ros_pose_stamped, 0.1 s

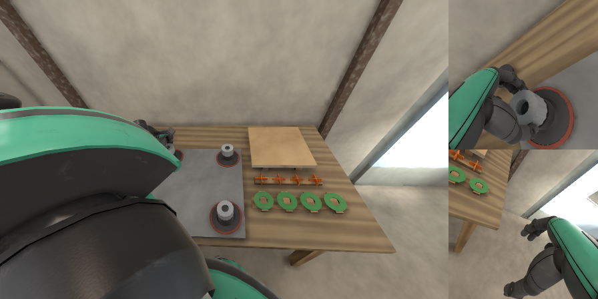R 401 -337 217, 1 1 -100, 91 42 1, 84, tips 15 -3 124, 24 96 125, 6 96 125, -10 40 66, -22 39 59. L 254 667 72, 0 0 -100, -68 -73 0, 52, tips 15 -13 124, 24 -79 125, 6 -80 125, -10 -43 56, -22 -42 51. Base. Head 45 42. Camera 86 59 591, 48 53 -70, 71 -71 -4
right_pose: {position: {x: 0.4012, y: -0.3372, z: 0.2166}, orientation: {x: 0.540, y: 0.842, z: 0.005, w: 0.000}}
right_gripper: {position: 0.0842}
right_thumb: {thumb_x: 0.0147, thumb_y: -0.0029, thumb_z: 0.1241}
right_index: {index_x: 0.0240, index_y: 0.0962, index_z: 0.1250}
right_middle: {middle_x: 0.0064, middle_y: 0.0963, middle_z: 0.1249}
right_ring: {ring_x: -0.0097, ring_y: 0.0404, ring_z: 0.0661}
right_little: {little_x: -0.0215, little_y: 0.0390, little_z: 0.0591}
left_pose: {position: {x: 0.2545, y: 0.6667, z: 0.0721}, orientation: {x: -0.930, y: 0.367, z: -0.001, w: 0.001}}
left_gripper: {position: 0.0515}
left_thumb: {thumb_x: 0.0145, thumb_y: -0.0126, thumb_z: 0.1244}
left_index: {index_x: 0.0241, index_y: -0.0787, index_z: 0.1255}
left_middle: {middle_x: 0.0063, middle_y: -0.0795, middle_z: 0.1253}
left_ring: {ring_x: -0.0098, ring_y: -0.0430, ring_z: 0.0562}
left_little: {little_x: -0.0218, little_y: -0.0416, little_z: 0.0512}
base: {forward: 0.0000, left: 0.0000, turn_left: 0.000}
head: {pan: 0.787, tilt: 0.733}

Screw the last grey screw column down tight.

right_pose: {position: {x: 0.4013, y: -0.3370, z: 0.2167}, orientation: {x: 0.540, y: 0.842, z: 0.004, w: 0.000}}
right_gripper: {position: 0.0847}
right_thumb: {thumb_x: 0.0146, thumb_y: -0.0028, thumb_z: 0.1241}
right_index: {index_x: 0.0239, index_y: 0.0963, index_z: 0.1249}
right_middle: {middle_x: 0.0063, middle_y: 0.0970, middle_z: 0.1248}
right_ring: {ring_x: -0.0098, ring_y: 0.0406, ring_z: 0.0653}
right_little: {little_x: -0.0213, little_y: 0.0391, little_z: 0.0587}
left_pose: {position: {x: 0.2537, y: 0.6660, z: 0.0708}, orientation: {x: -0.930, y: 0.366, z: 0.001, w: -0.001}}
left_gripper: {position: 0.0554}
left_thumb: {thumb_x: 0.0144, thumb_y: -0.0106, thumb_z: 0.1243}
left_index: {index_x: 0.0242, index_y: -0.0815, index_z: 0.1254}
left_middle: {middle_x: 0.0062, middle_y: -0.0822, middle_z: 0.1253}
left_ring: {ring_x: -0.0099, ring_y: -0.0422, ring_z: 0.0561}
left_little: {little_x: -0.0210, little_y: -0.0409, little_z: 0.0510}
